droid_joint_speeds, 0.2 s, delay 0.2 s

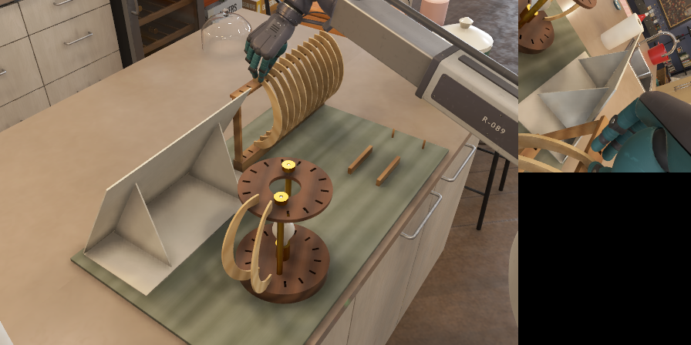R joints 25 104 226 40 -91 -101, 751 -201 1183, 33 -9 -94, 26 97 0, 9, tips 15 36 121, 24 60 122, 6 60 123, -8 31 78, -18 32 71. Torso joints 709. Base. Camera 358 812 1776, 28 -72 -64, -93 -36 -1

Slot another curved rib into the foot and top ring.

[0.00, -0.03, 0.001, 0.00, 0.03, -0.02, 0.90, 0.000, 0.000, 0.000, 0.000, 0.000, 0.000, 0.000, 0.000, 0.000, 0.000, 0.000, 0.000, 0.000, 0.000, 0.000, 0.000, 0.000, 0.000, 0.00]
